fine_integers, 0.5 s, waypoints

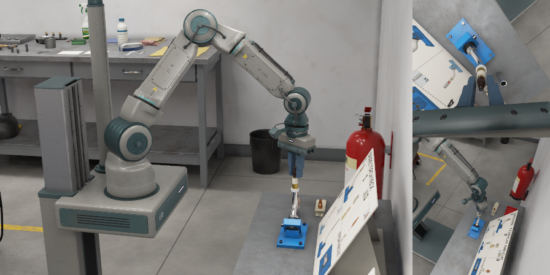R 526 164 190, -1 0 -100, -82 57 1, 19. Base. Camera 743 -1686 918, -24 92 -31, 97 25 -3
52586,16438,19047,14508,-27834,-107,1875,0,0,0

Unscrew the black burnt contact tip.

52501,16439,19039,13017,-28625,-69,0,6,1,0
